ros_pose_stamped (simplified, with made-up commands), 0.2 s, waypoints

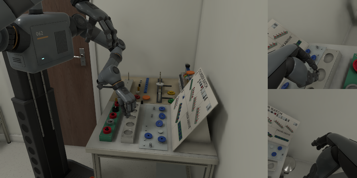R 468 -84 489, 0 0 -100, 100 0 0, 96, tips 17 -13 122, 29 106 123, 6 107 125, -18 107 121. L 480 74 89, 8 -3 -100, -97 24 -8, 0, tips 16 -35 123, 24 -58 125, 6 -44 69, -13 -41 61. Base. Camera 907 -680 645, -41 80 -43, 89 46 0
right_pose: {position: {x: 0.4680, y: -0.0841, z: 0.4887}, orientation: {x: -0.707, y: -0.707, z: 0.000, w: 0.000}}
right_gripper: {position: 0.0960}
right_thumb: {thumb_x: 0.0168, thumb_y: -0.0127, thumb_z: 0.1219}
right_index: {index_x: 0.0291, index_y: 0.1060, index_z: 0.1235}
right_middle: {middle_x: 0.0056, middle_y: 0.1070, middle_z: 0.1246}
right_ring: {ring_x: -0.0180, ring_y: 0.1068, ring_z: 0.1211}
left_pose: {position: {x: 0.4799, y: 0.0745, z: 0.0894}, orientation: {x: -0.615, y: 0.788, z: -0.033, w: 0.022}}
left_gripper: {position: 0.0000}
left_thumb: {thumb_x: 0.0162, thumb_y: -0.0352, thumb_z: 0.1234}
left_index: {index_x: 0.0245, index_y: -0.0579, index_z: 0.1248}
left_middle: {middle_x: 0.0056, middle_y: -0.0437, middle_z: 0.0691}
left_ring: {ring_x: -0.0133, ring_y: -0.0411, ring_z: 0.0613}
base: {forward: 0.0000, left: 0.0000, turn_left: 0.000}

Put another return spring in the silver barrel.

right_pose: {position: {x: 0.4680, y: -0.0840, z: 0.4893}, orientation: {x: -0.707, y: -0.707, z: 0.000, w: 0.000}}
left_pose: {position: {x: 0.4381, y: 0.0601, z: 0.0880}, orientation: {x: -0.614, y: 0.788, z: -0.029, w: 0.019}}
left_thumb: {thumb_x: 0.0177, thumb_y: -0.0402, thumb_z: 0.1221}
left_index: {index_x: 0.0245, index_y: -0.0532, index_z: 0.1233}
left_middle: {middle_x: 0.0056, middle_y: -0.0437, middle_z: 0.0692}
left_ring: {ring_x: -0.0132, ring_y: -0.0412, ring_z: 0.0612}
base: {forward: -0.0002, left: 0.0000, turn_left: 0.000}
